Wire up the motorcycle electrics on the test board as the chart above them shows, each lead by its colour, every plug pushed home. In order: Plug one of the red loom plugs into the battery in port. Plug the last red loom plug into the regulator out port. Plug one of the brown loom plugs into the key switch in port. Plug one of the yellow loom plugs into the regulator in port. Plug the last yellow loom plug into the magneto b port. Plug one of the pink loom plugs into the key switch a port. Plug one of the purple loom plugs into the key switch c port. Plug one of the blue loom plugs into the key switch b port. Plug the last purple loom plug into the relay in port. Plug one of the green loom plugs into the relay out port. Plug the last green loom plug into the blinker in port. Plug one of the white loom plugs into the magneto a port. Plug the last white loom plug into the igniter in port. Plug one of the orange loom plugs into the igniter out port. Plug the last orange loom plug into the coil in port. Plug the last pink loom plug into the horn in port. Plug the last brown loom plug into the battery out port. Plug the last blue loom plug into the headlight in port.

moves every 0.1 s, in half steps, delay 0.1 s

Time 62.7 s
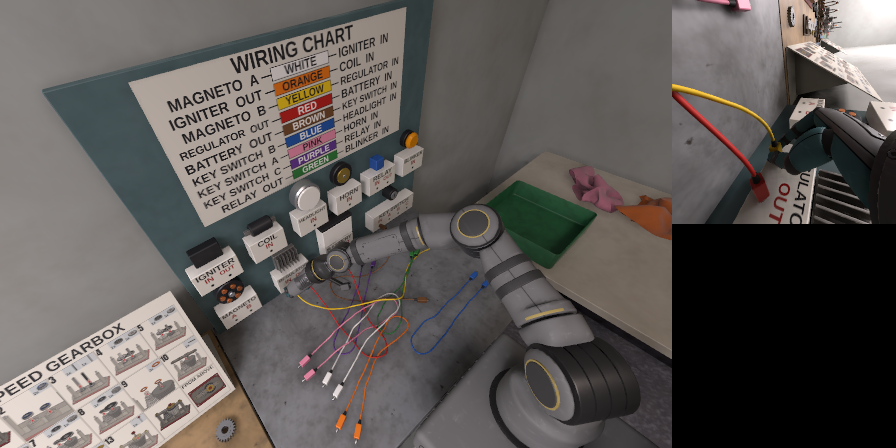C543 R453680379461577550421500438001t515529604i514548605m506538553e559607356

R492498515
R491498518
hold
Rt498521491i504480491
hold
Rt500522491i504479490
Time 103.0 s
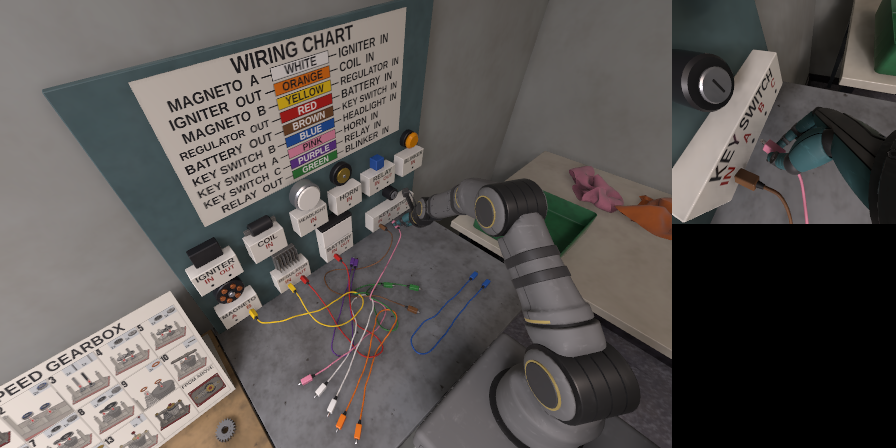C543 R537680439430566528568550553003t515528604i513549606m505538553e565588350

R496504508497486499500
R496502512497478497500t499509497i501491497
R496502514494478496500
R496498514497482497500
R494498513
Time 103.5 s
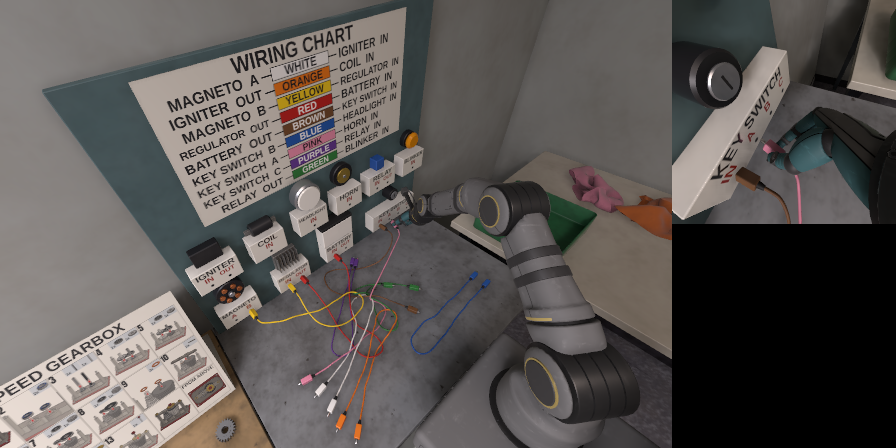C543 R537681440429567520564550559003t515528604i513549606m505538553e568590352

R495498510i501492497
R494498508
Ri501491497
R497496505t500512496i502488496
R498494507t501515495i503485495
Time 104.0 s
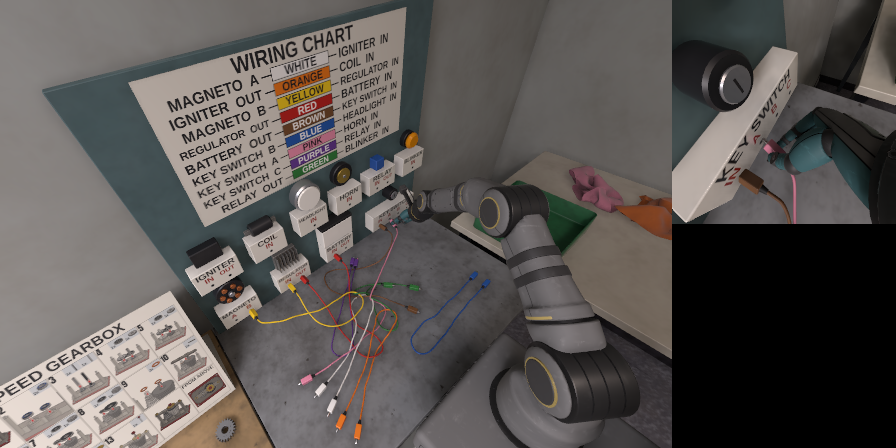C543 R536681441428568516561550561003t514528604i513549606m505538553e569593353

R496492508t501518494i503482493
R494492508t502519493i504481492
R489492510t502519492i503480491
R485494513t503517493i504482492
R482494516t503515494i503483493
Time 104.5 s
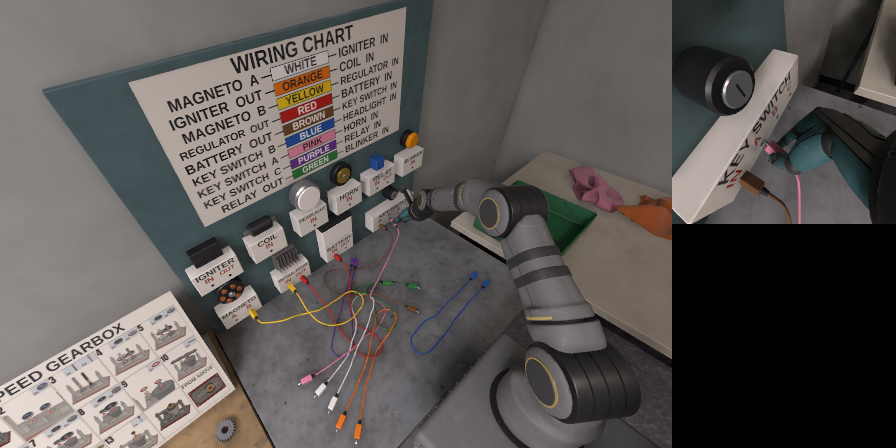C543 R536680442428568516561550561002t513529604i513549606m505538553e569593353

R486498515t503514495i502485494
R491498511t503514495i503485494
Rt503515495i503485494
hold
hold
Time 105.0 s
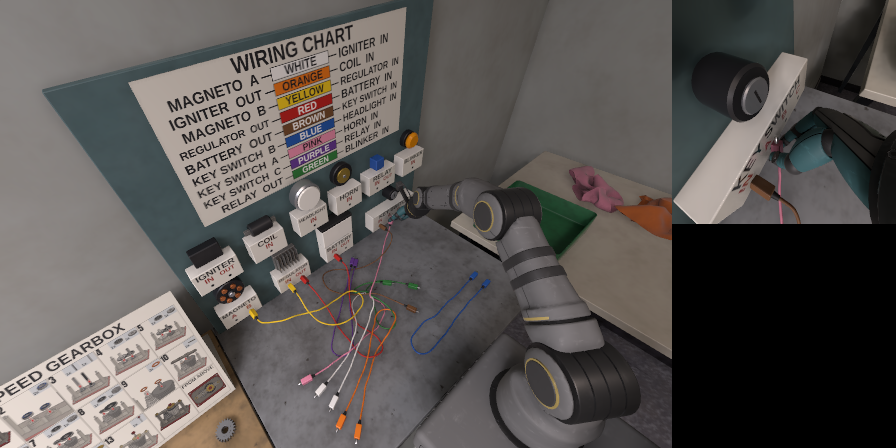C543 R533680444428568516561550561000t513530604i515547605m505538553e567595354

R497498503t502513495i501486494
Rt502511496i500488495
Rt502510497i499490496
Rt502509497
Ri500491497
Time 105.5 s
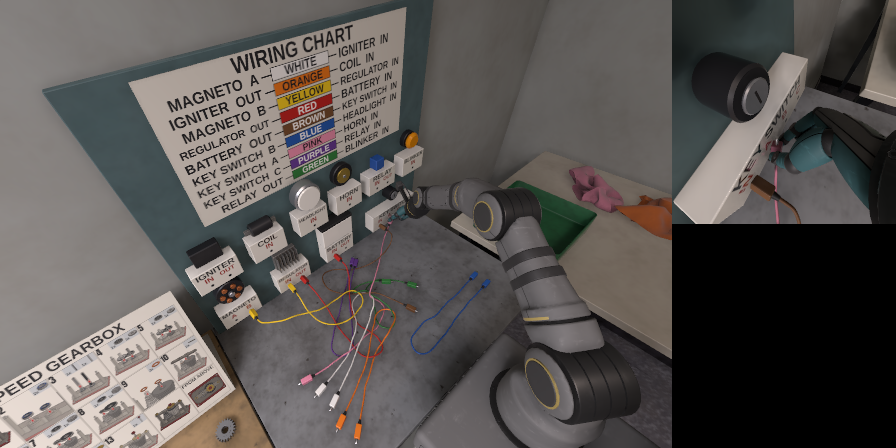C543 R533680444428568516561550561000t514529604i515547605m505538553e567595354

Rt502510497i501492497
Rt502510497i501492497
Ri501492497
hold
R508500491t501511496i501490496
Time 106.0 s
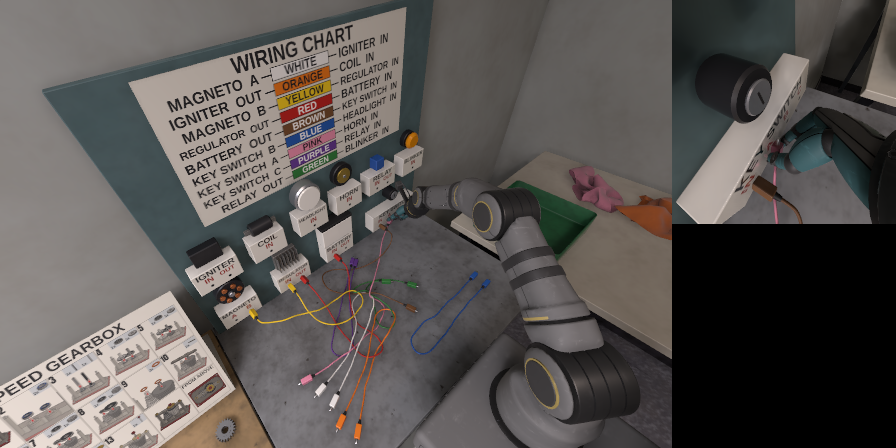C543 R533679445428568516561550561003t514528604i513549606m505538553e567595354

R522500476t501513496i502489496
R541496459499502498500t501512496
R555492444500502494500t500509497i501491497
R563492435500506481500t500508498i501493498
R562494431500512468500i501491497
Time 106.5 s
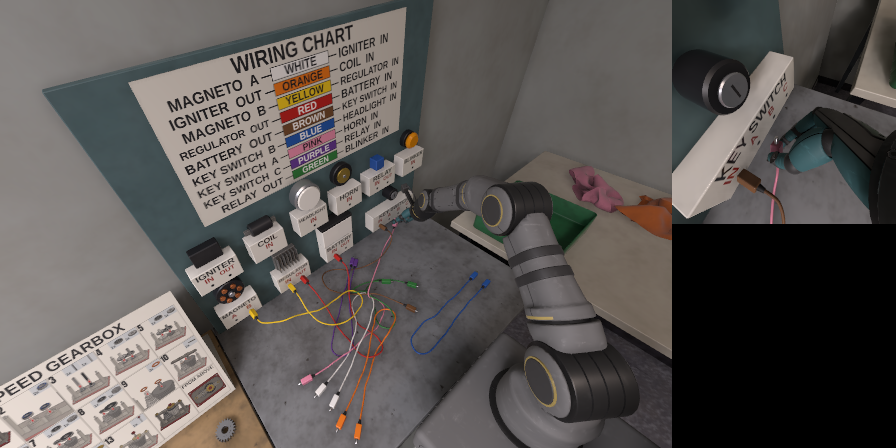C543 R538679440429568517562550561002t515528604i513549606m505538553e570589352

R558498434500518456500t501511497i502489497
R556498439499522448500t501512496i502488496
R555498442498524442500t501513495i502487495
R556498441496526436500e349522432
R554512446496526436500e362548440
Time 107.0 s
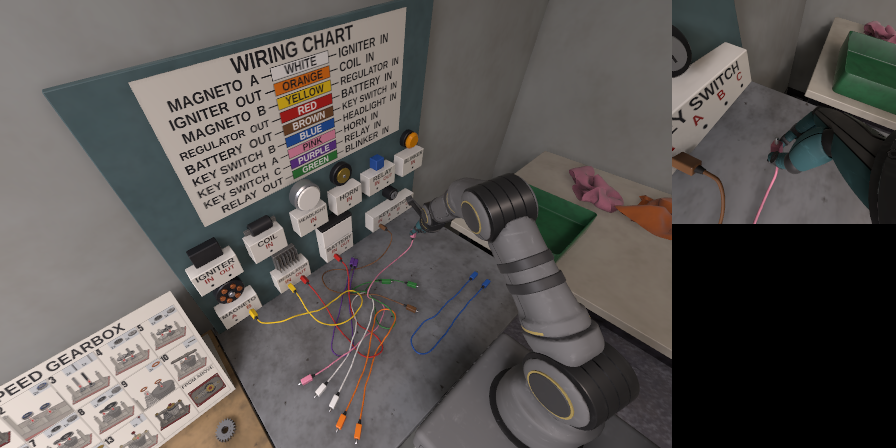C543 R551680426453585523579530553002t514529604i513549606m505538553e553581342

R549538456496524442500e381576459
R532560483498518456500t501515495i503484494
R512572511t501517494i503483493
R494568532500504487500i503482493
R487554536t501515495i503484494
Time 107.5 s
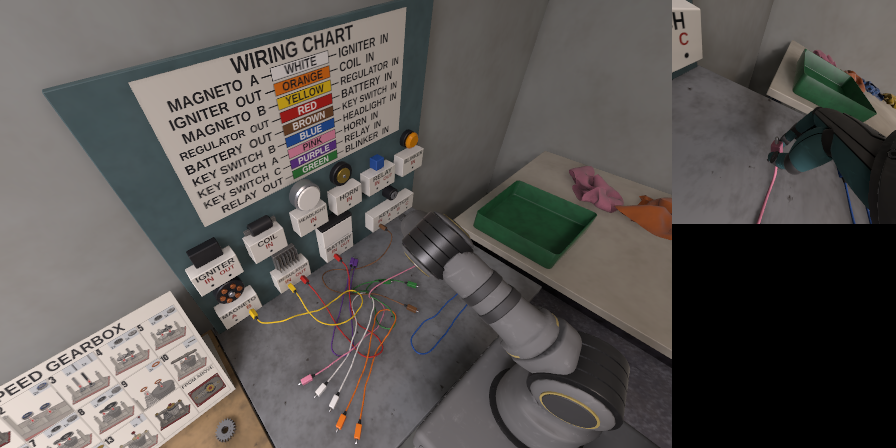C543 R560688419487596524592502540002t515529604i513549606m505538553e531594335

R488536527t501516494i503483493
hold
Rt500513495i502486494
Rt499509497i502491497
Rt498504499i501495499
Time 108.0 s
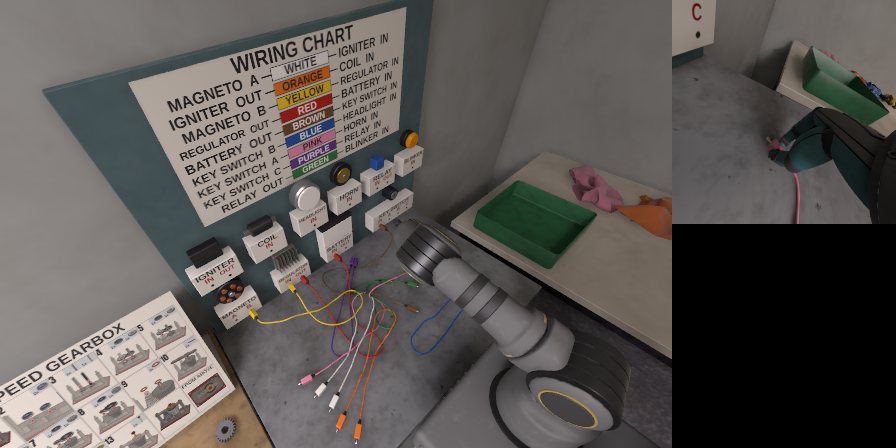C543 R558695424490597524592500539000t516532603i514546605m505538553e531602339

Rt498502499i501497499
Ri500497499
Rt500502499i500499499
Rt501502500i500500499
Rt501501500i500501500
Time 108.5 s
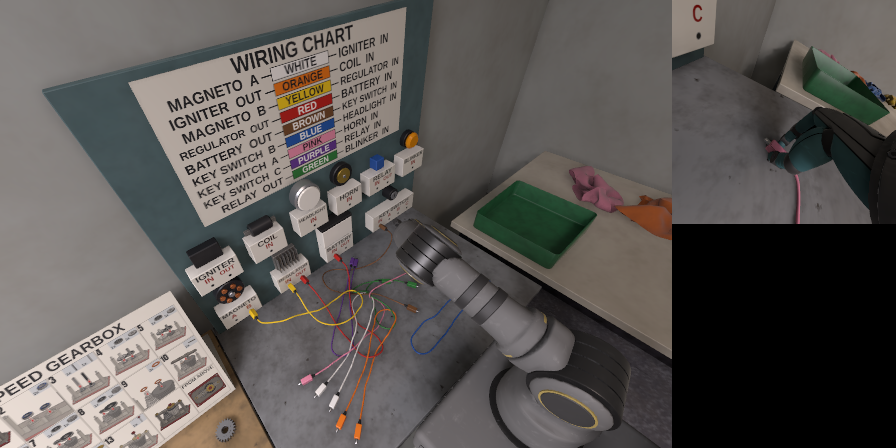C543 R558695424490596524592500539001t515529604i513548605m505538553e531602339

Rt500500499i500501500
Rt500500499i500502500
Rt499495499i500507500m500500502
Rt497493500i499509500m500498503
Rt496492500i499510500m500498505
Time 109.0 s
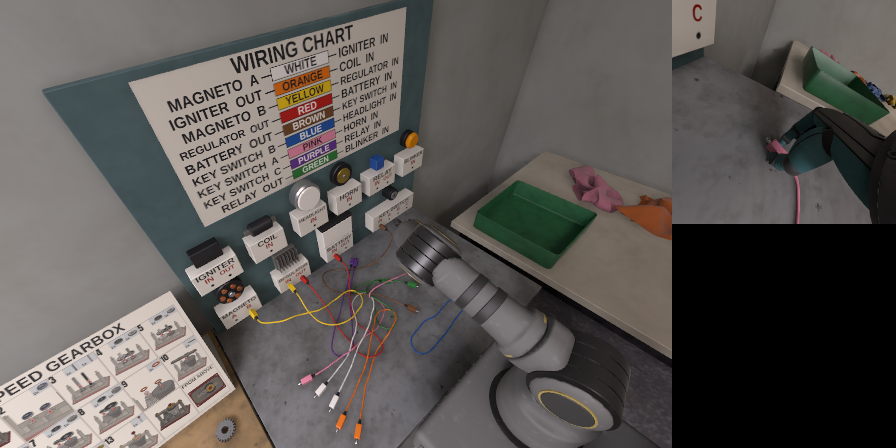C543 R558695424490597524592500539005t516527604i514550605m505538553e531602339

Rt497496501i499508500m500499505
R501498502i499506500
R500488500505500503500t499501501i499501501m500501505
R502478499510500505500t500507499i501494499m500501503
R503472497522500510500t501516496i502484497m500501500
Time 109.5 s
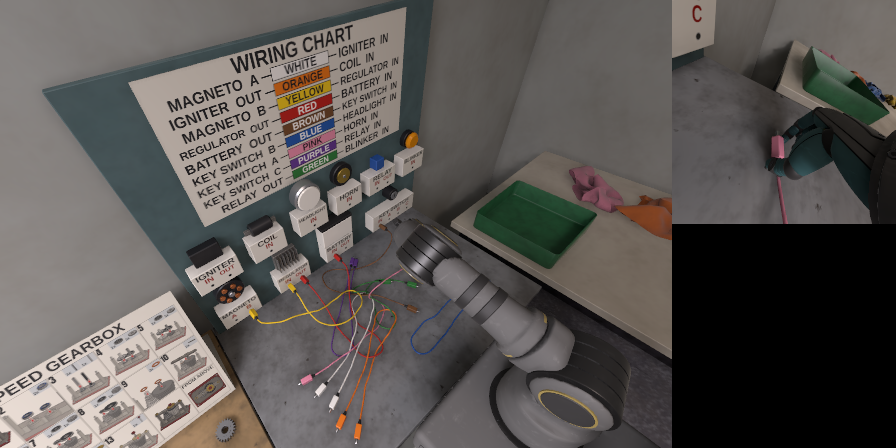C543 R558695424489596524592500539016t513520605i512561605m505536560e531602339

R503474495532500515500m500500497
R503476495540500518500t501506499i501494499
R504478492542500518500t500501500i500499500m500500497
R504480492539500517500t500499501i500501501m500500497
R504482494537500515500
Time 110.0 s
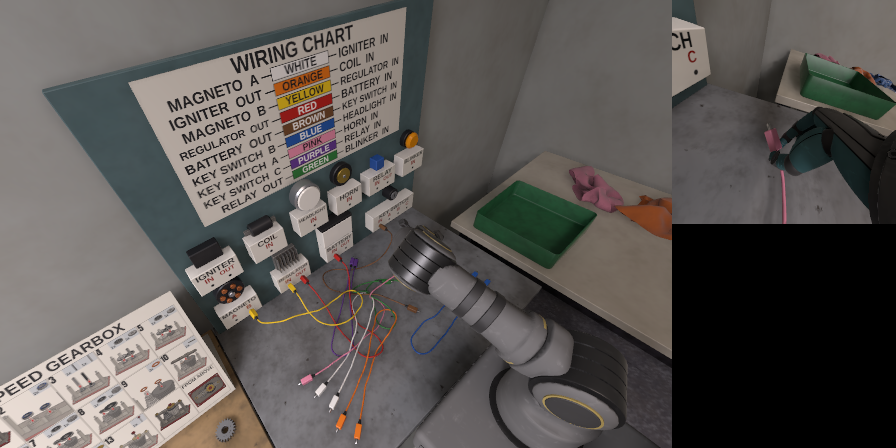C543 R558690424481588544592501539001t514530603i514551604m506537558e526600333

R503484495529500511500
R503486497522500510500t499502500i500499500
Rt499502500m500500501
Rt499501500
Rm500500502
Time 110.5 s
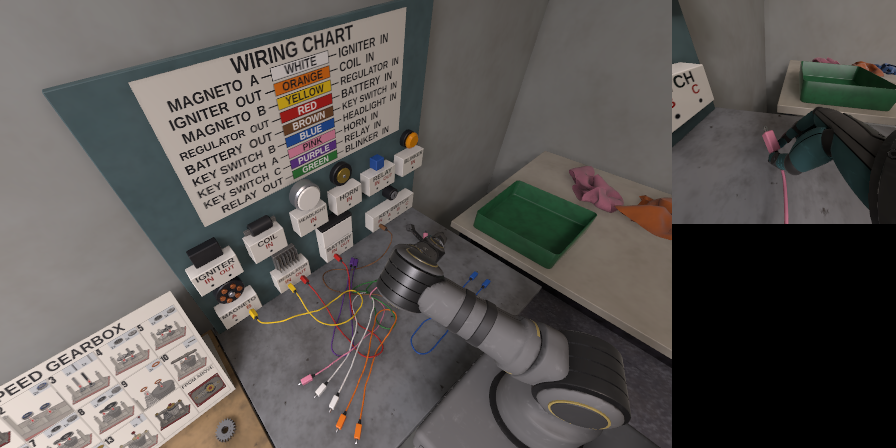C543 R559687423474576560592500540003t513529604i513552605m506537556e521604328

Ri499500500m500500502
Rt500499500m500500502
Rm500500502
R501506502m500500502
R501518502t500495500i500503500
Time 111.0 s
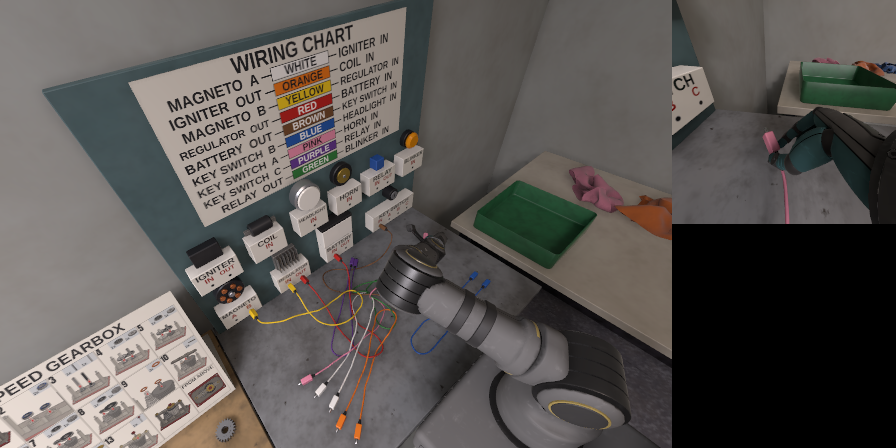C543 R559686423474575560592500539004t513528604i513553605m506537559e521604327

R499532504m500500502
R499540504t500495500i500504500
R499538504m500500502
R499534504
R501524504
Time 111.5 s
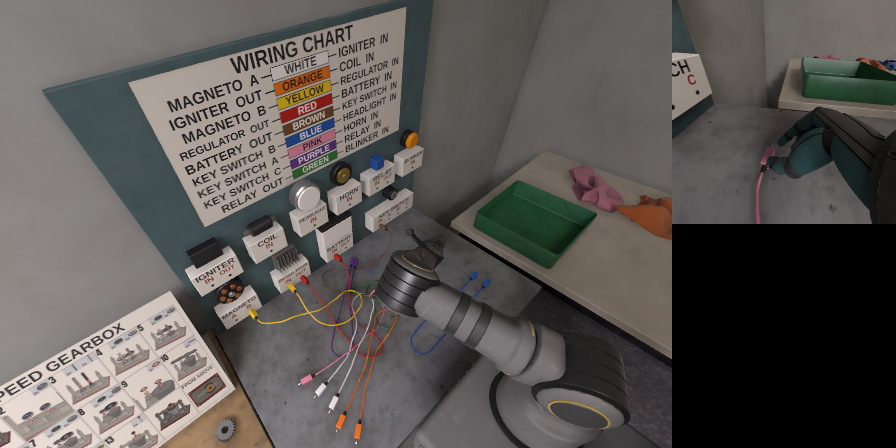C543 R558692424474575560592500539011t513523604i513556605m506536562e520609329

hold
hold
hold
R500500500t500498500i500501500
Rt500495500i500504500
hold
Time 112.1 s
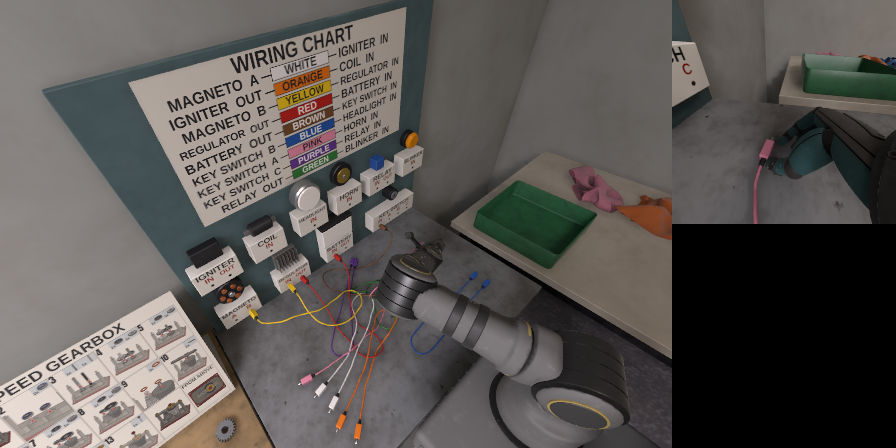C543 R559695424474575560592500539013t513522604i513557605m506537562e520612329

hold
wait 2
R502498499t500500501
R506488494t500502500i500498500
R510476486t501508499i501493499m500500499
R512466479495492497500t500503500i500499500m499500500
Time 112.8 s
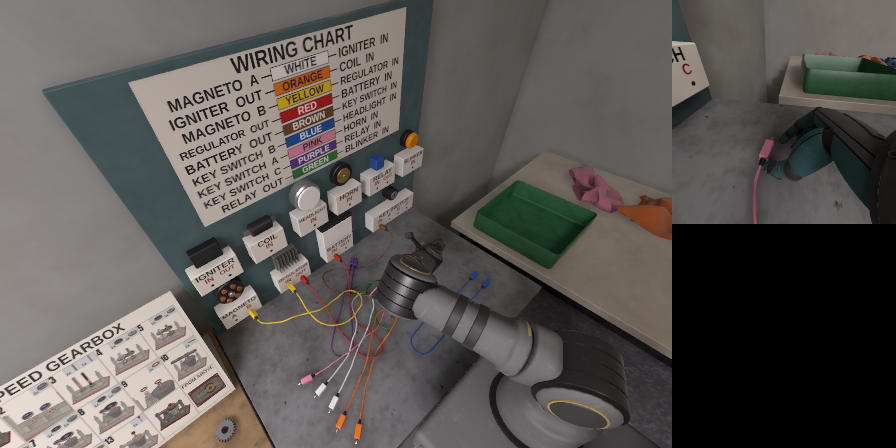C543 R559695424474575560592500539018t513518605i513560605m506537562e520612329

R508464474487482494500t500504500i500497500
R501468472477468487500t500513497i501488497m500500498
R492474471468456481500t500502500i500499500m500500501
R484478472464448474500t501510497i501491497m500500499
R480480473463444470500t500493502i499506502m500500501
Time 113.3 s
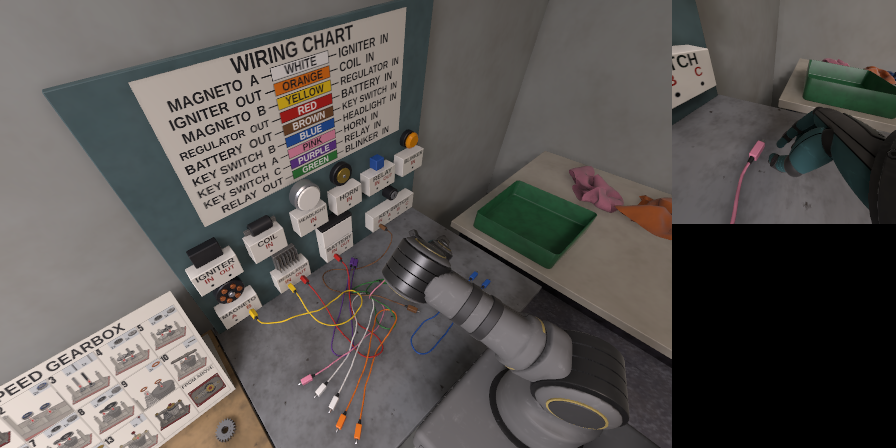C543 R560689418471583548586500552002t513529603i514550604m505536561e525598330

R481480475464442468500
R482480477465442465500t499492502
R483480480468440462500
R484480482474440460500
R485480486477440457500i500501500
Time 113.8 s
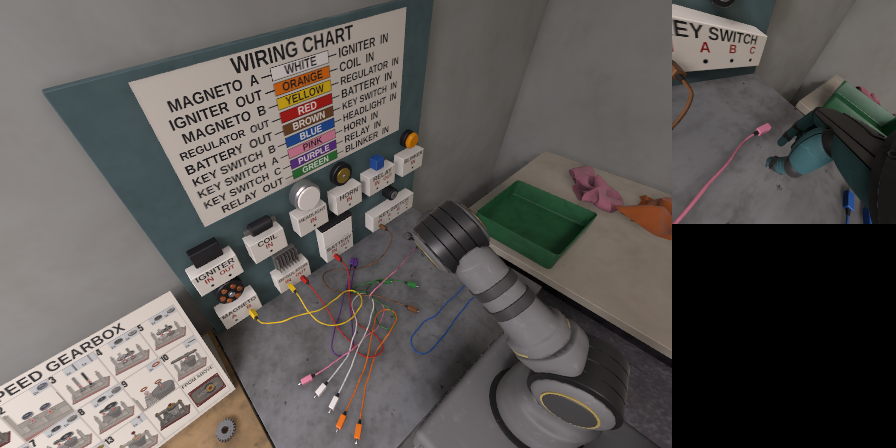C543 R556685412479597516559500581011t513522605i513556605m505536562e536583332

R486480490481442456500
R487478494484442453500
R486478496487442454500
R485474501491442453500
R484474503494442451500e490494482
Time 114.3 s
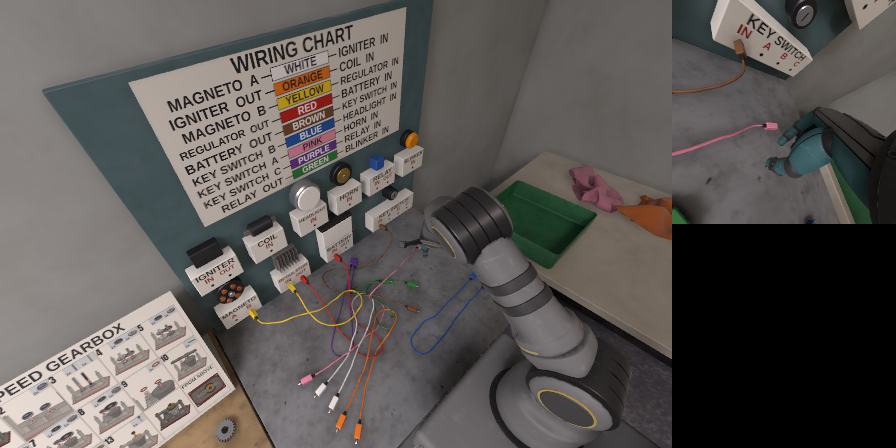C543 R554681409508600499521499598012t513522605i513557605m505536562e541577331

R482472508501442451500e472502473
R478470511505442452500e452514463
R473470515510442453500
R468474517511442452500
R463482521515444455500
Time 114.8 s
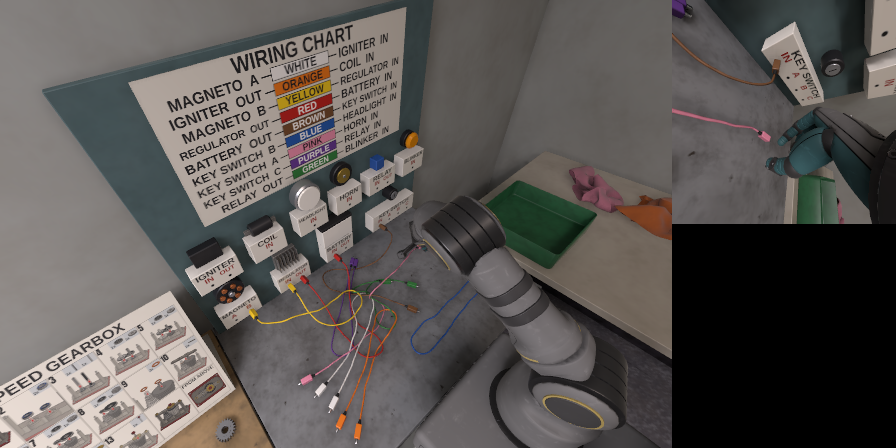C543 R551676411539592508480500598012t513522605i513557605m505536562e535578325

R457496523518448458500
R458524525515460470500
R465550520
R478560516
R489556510
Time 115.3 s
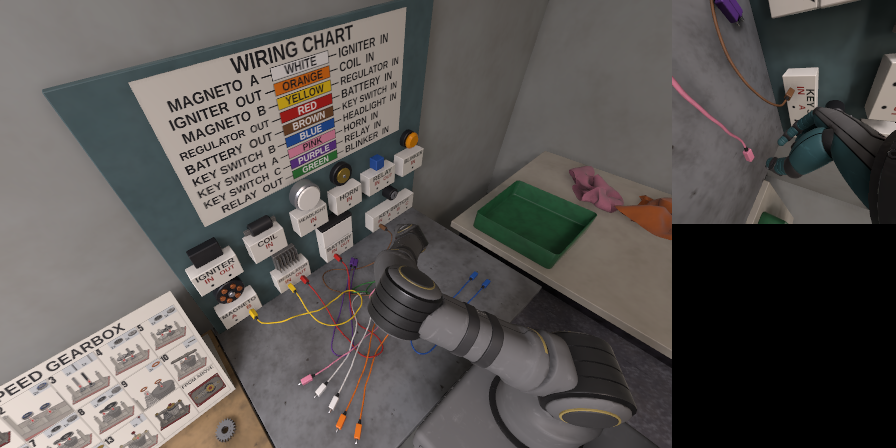C543 R544677416555577531450501587012t513522605i513557605m505536562e516600314

R496536506
R499520503
hold
hold
hold
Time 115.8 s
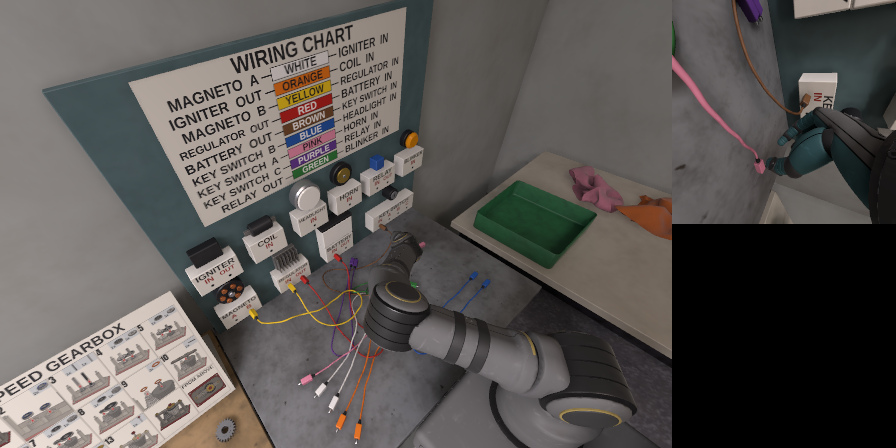C543 R543684417555577533449500586012t513522605i513557605m505536562e514608315

hold
B500496500
B498484498
B497469497
B496462496
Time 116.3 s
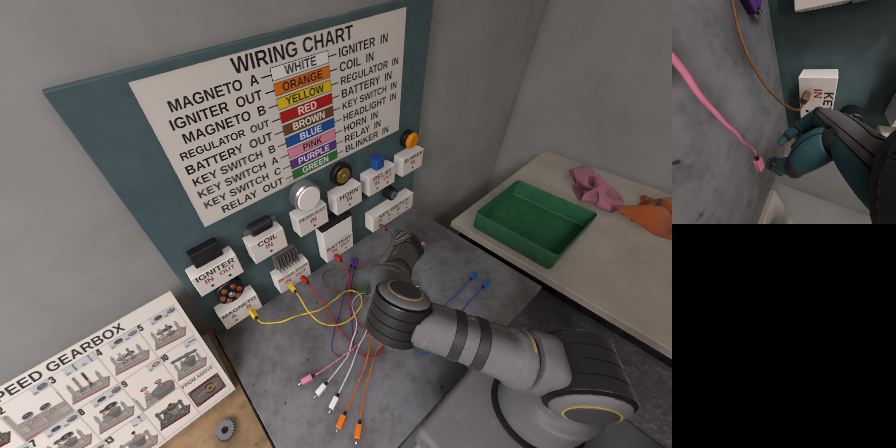C543 R546684419556576533449500586012t513522605i513557605m505536562e516609316

R505500503 B497466496
B498480497
hold
hold
hold
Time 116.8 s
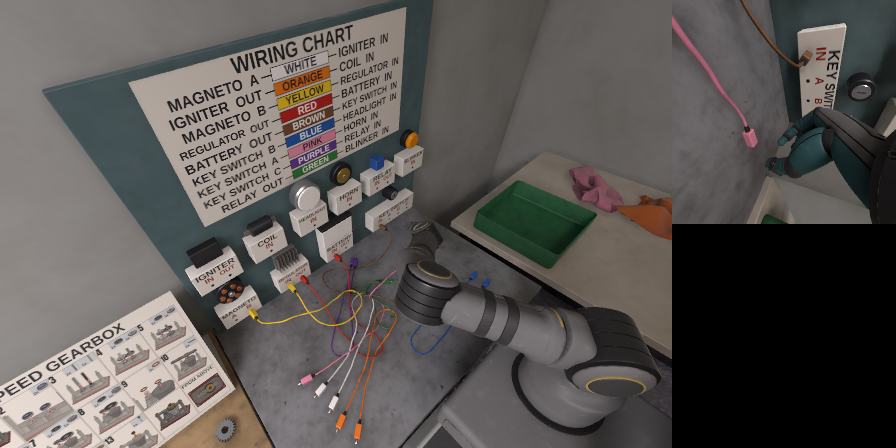C543 R558684426556577532450500587012t513522605i513557605m505536562e527609324

hold
hold
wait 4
R500502500
R494518502
R489538506500498500500
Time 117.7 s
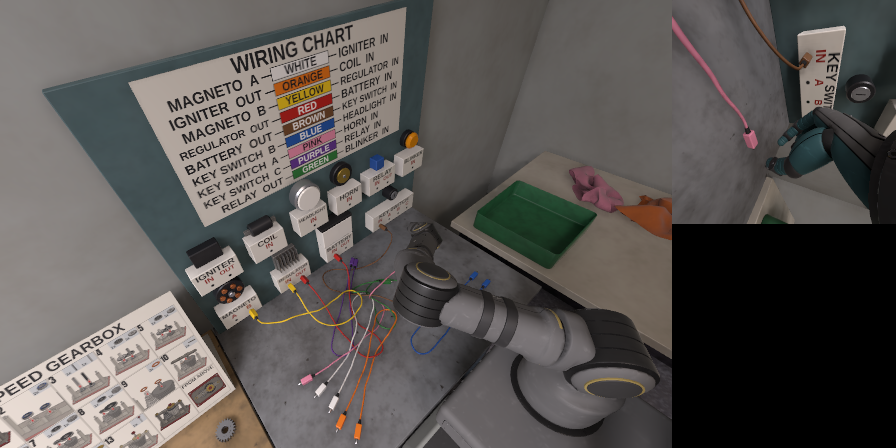C543 R557684426556577532450500587012t513522605i513557605m505536562e527609324

R489552506
R491554505
R494546502
R498536501
R500522500
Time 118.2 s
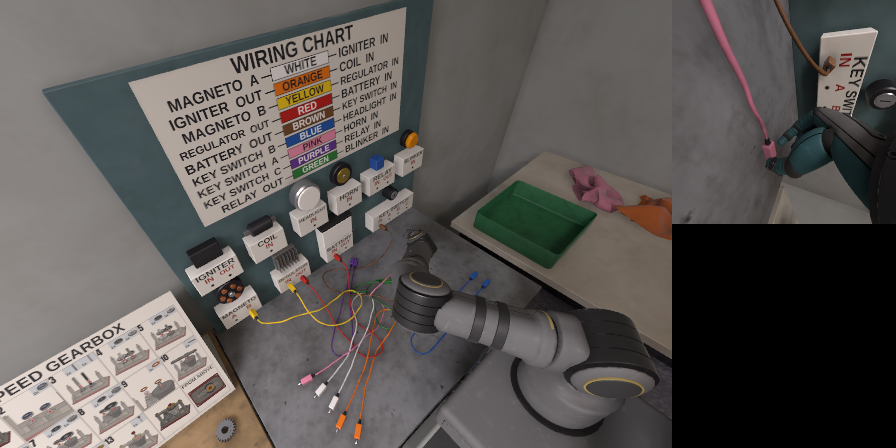C543 R555694427556577532449500586012t513522605i513557605m505536562e527616325

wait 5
R501502502
hold
hold
Ri499500500
hold
hold
Rt501506500i501495500
hold
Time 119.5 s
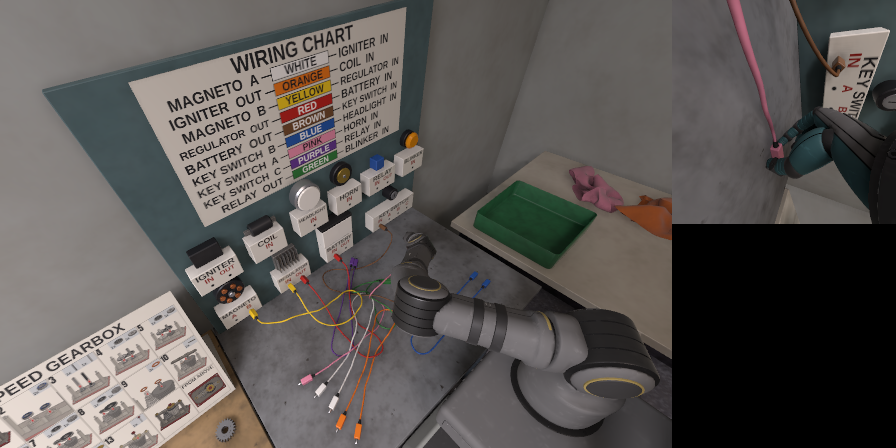C543 R555696427556577532449500586012t512522605i512556605m505536562e527619325

Rt501506500i501494500
Rt501506500i501494500
R502494499t501507498i501493498
R502482499t502518493i503481493m500500498
R504460507t502521492i504479491m500500497
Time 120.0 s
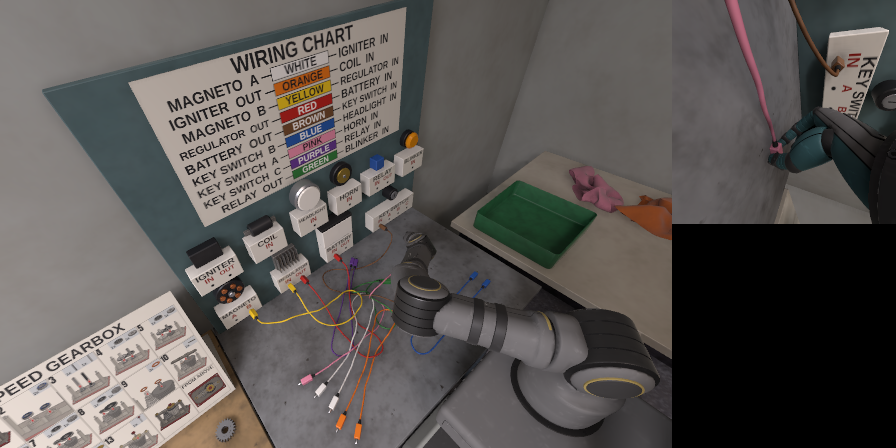C543 R555695427555577533449500586003t513529605i513551606m505536562e527619325

R512438517t501515495i502485495
R520434529500490500500t501510497i502490497m500500497e508466516
R527448537499472498500
R524462534497452499500t501509497i502491497m500500497
R510470524497438497500
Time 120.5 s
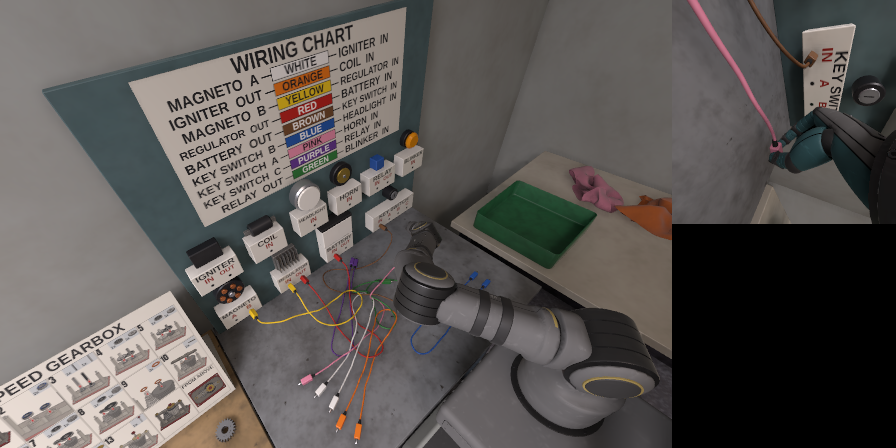C543 R558686431554577535445500584001t513530604i513550606m505537558e528613327

R496470508497430497500t501510497i501489496m500500497
R488472496499426496500t501512496i501488495e508532516
R483476487499424498500t501513495i502487495m500500498
R482480483499424498500t502515494i503486494m500500498
R482482483499424496500t502518493i503482493m500501498
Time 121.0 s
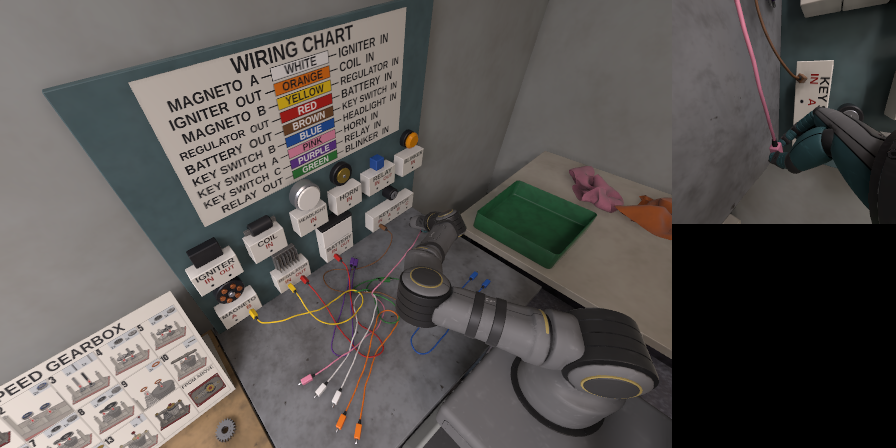C543 R557680433535576554414504550001t513530604i513550605m505537555e529620330

R482484483499424496500t502520492i503480491e526508546
R482486485499424496500t503521491i504478490e528512547
R479488486499424496500t502521491e533516550
R476490491499424496500e536516551
R473494496499424496500i504479490
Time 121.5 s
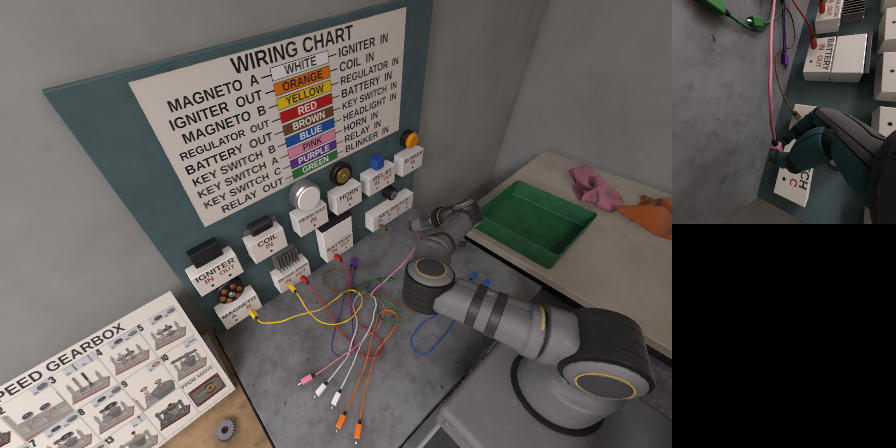C543 R552677430506576565400507501001t513530604i513550605m505538553e533622338

R472498503501424497500
R470502510501426497500
R465506522501434497500t502520492i503480491
R463512533501448497500
R462518538499466498500
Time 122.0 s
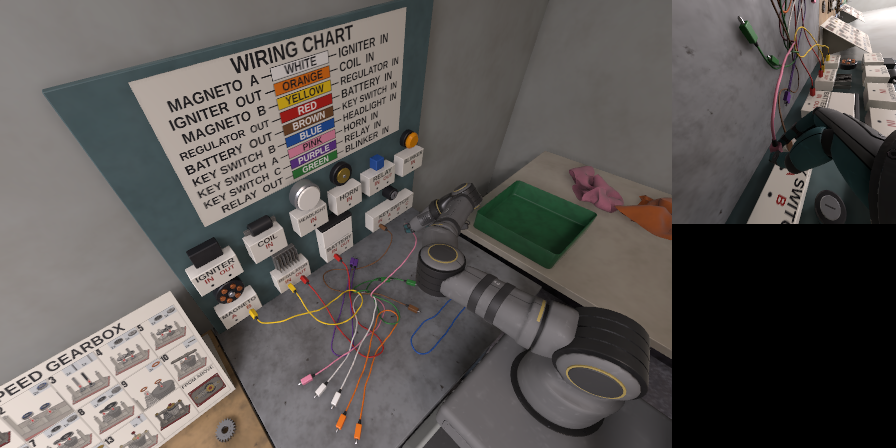C543 R545676431475576560413510451001t513530604i514550605m505538553e543625349

R466518537500482500500
R474514530t504518492
R485508518t506518493
Rt506514495i499483493
Rt506508497i498489496
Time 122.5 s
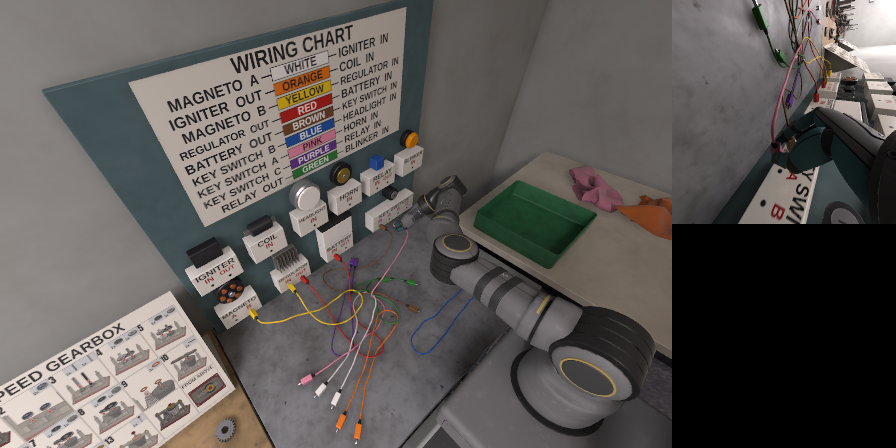C543 R538680437467577555422510439000t511531604i517550605m505538553e551627356

Rt505507498i497491497
Rt504507498i499491497
hold
Rt500509497
hold
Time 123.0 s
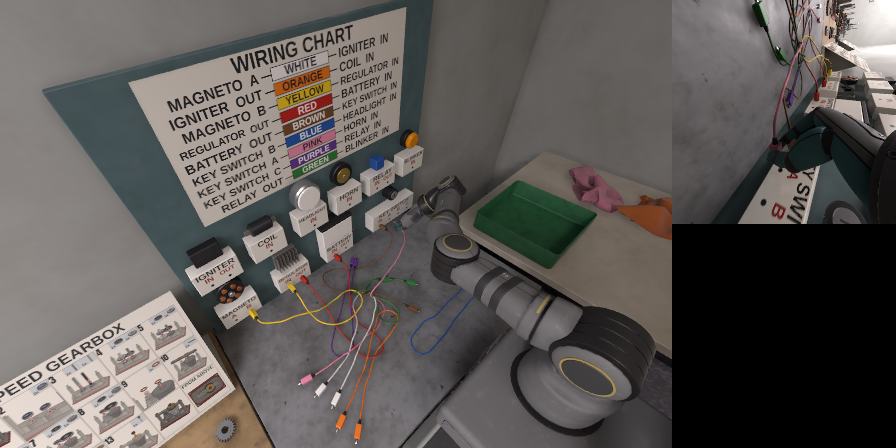C543 R538680438467576555422510439002t516529604i513550605m505538553e551627356

hold
hold
Rt499509497
Ri502490497
hold
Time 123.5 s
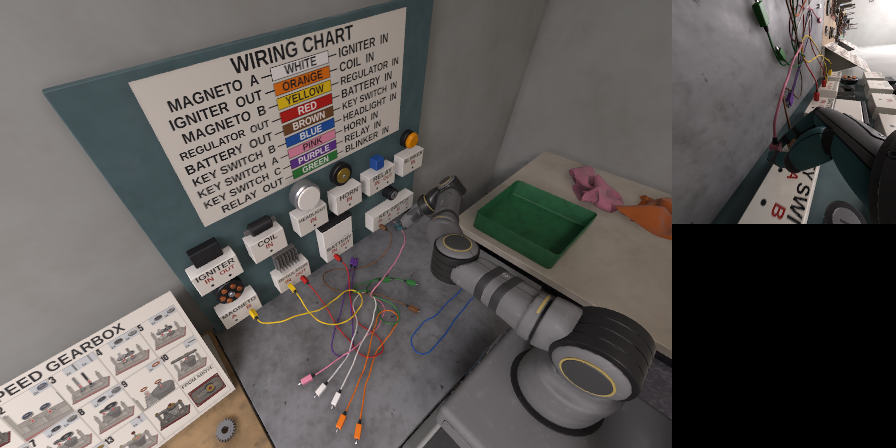C543 R538680438467576555422510439002t515530604i513550605m505538553e551627356

Rt499509497
hold
hold
hold
hold
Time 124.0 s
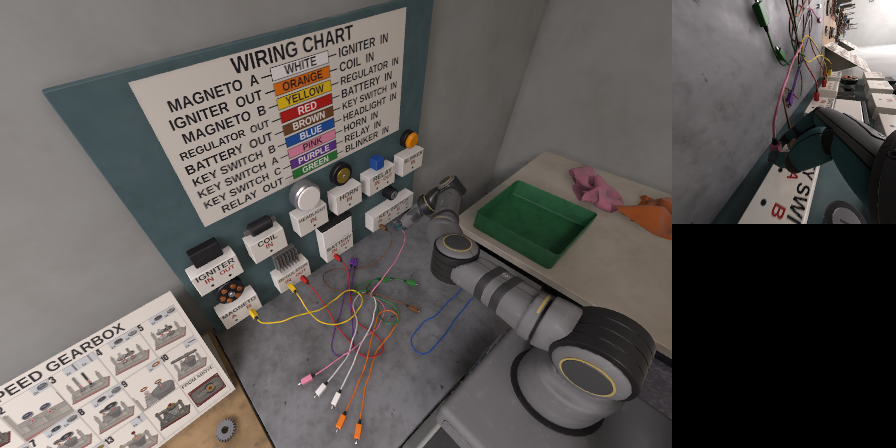C543 R538680438467576555422510439002t514530604i514551606m505538553e551627356

hold
hold
hold
Rt499508498
hold
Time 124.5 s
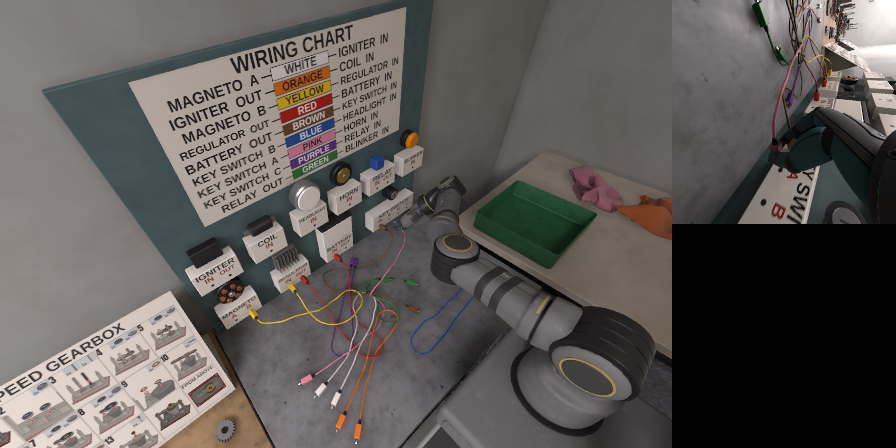C543 R538680438467576555422510439002t514530604i514551606m505538553e551627356

hold
Ri501491497
Rt500508497
hold
Rt500507497i501492497
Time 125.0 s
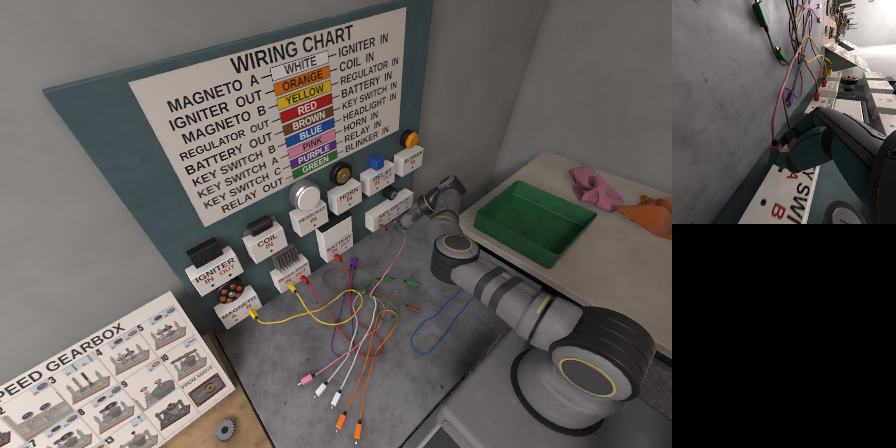C543 R538680438467576555422510439002t513530605i514550606m505538553e551627356

hold
Rt500508498i501491497
Rt501511497i502489496
Rt501512496i502487495
hold
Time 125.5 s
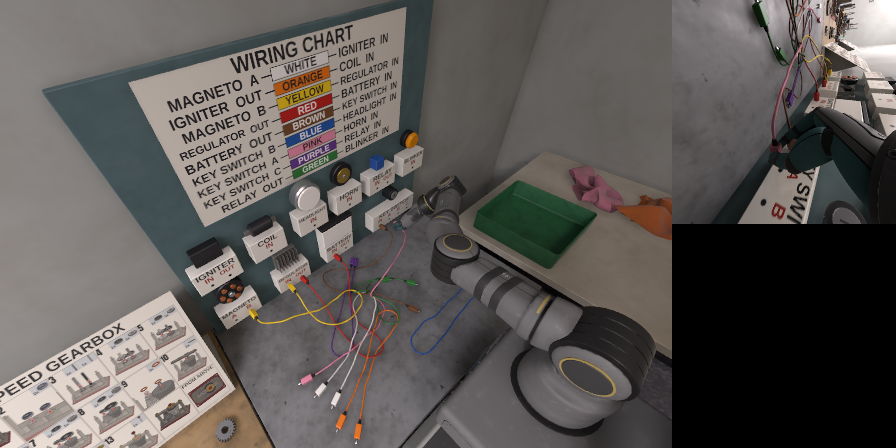C543 R538680438467576555422510439002t513529604i513550605m505538553e551627356

hold
Ri502488496
hold
hold
hold
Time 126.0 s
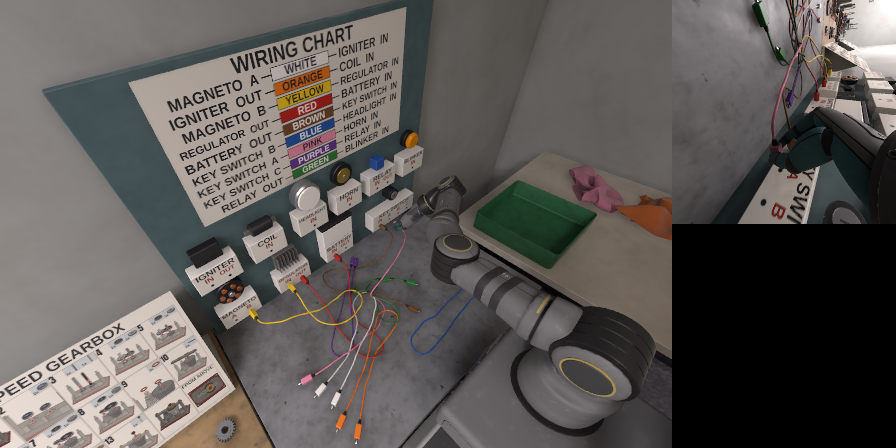C543 R538680438467576555422510439002t513530604i514550605m505538553e551627356

hold
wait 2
R494498513497488497500t500510497
R489496523494480496500
R487496525494480496500
R490498520t501512496i502487495
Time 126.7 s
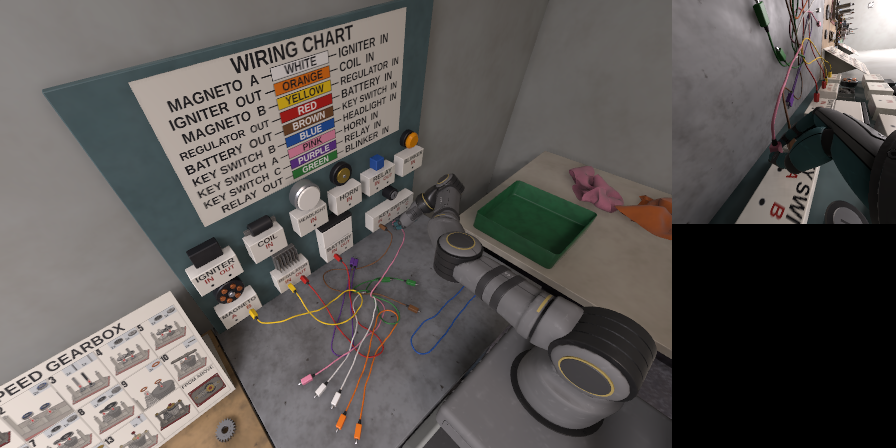C543 R537680439465578553425510435002t513530604i514550605m505538553e555627358

R491498511t501514495i502485494
R492498509t500510497i501489496
R493498511t500510497
R494498513t500513495i502487495
R493498517t500515495i503484494
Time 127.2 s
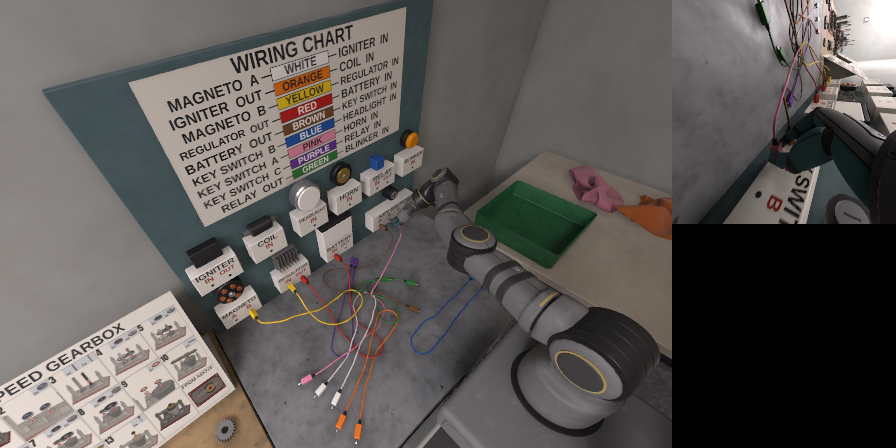C543 R535679442463579549428510431002t514530604i513550605m505538553e562627362

R493498517t500517493i503481492
R491500518t500520492i504478490
R489500516t500522491i503475488
Rt499522490i499474487
R493502511t500521490
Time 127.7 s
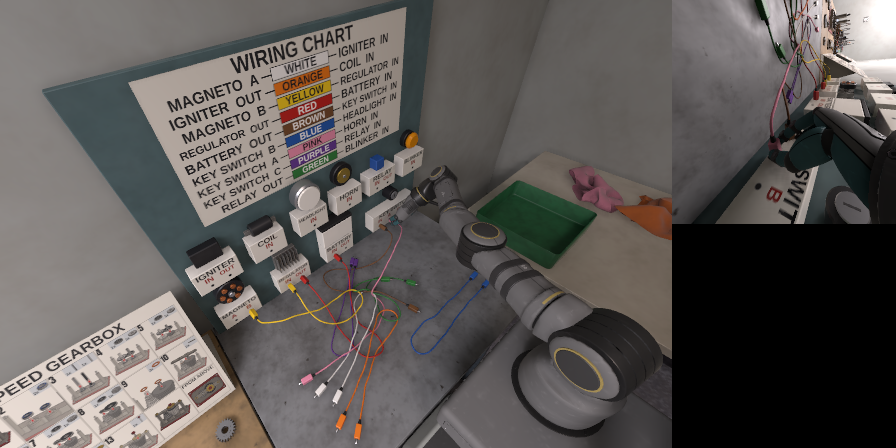C543 R534679444463579549428510431000t515532603i516550605m505538553e567627364

R496500508t500517492i504477489
Rt499516493i503478490
Rt499515493i503479490
Rt498514494i503479491
Rt498513495i503480492
Rt498513495
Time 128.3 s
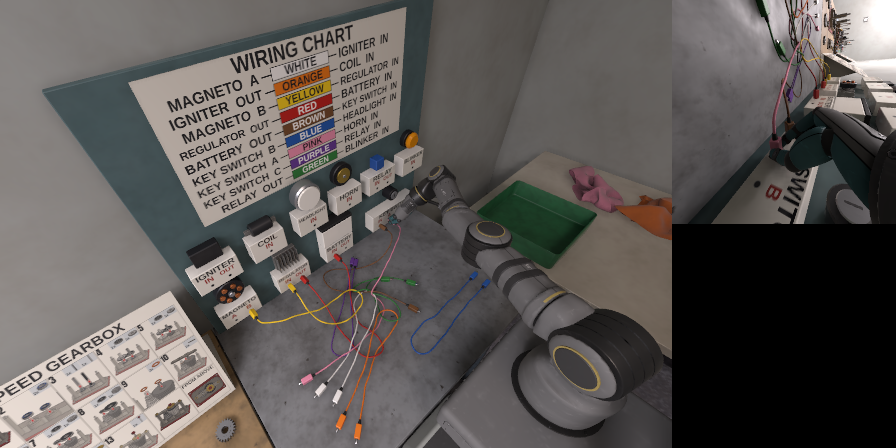C543 R534679445463579549429510431000t515533603i513551606m505538553e570627364

R499500503t499507498i501489497
R505502496t499500500i496498499
R510500491i495500499
R510494486t500499499i498500499
R515484480t500498499i499501499
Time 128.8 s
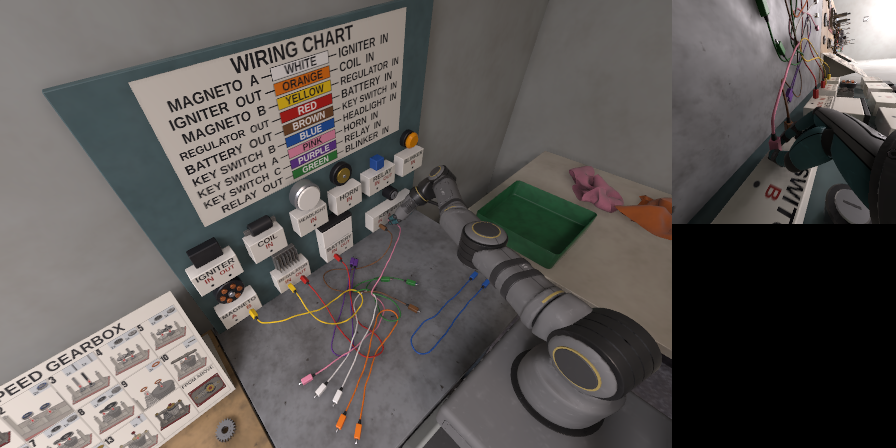C543 R534679444463579550428510431002t515531604i514554606m505538553e567627364

R517474475t500497500i499501500
R517466467500504500500t499493500i499503499m500499503
R511460458498510501500t498493501i499503499m500500505e427486459
R494458445498522501500i500502500m500499507
R474458435499534503500t499496501
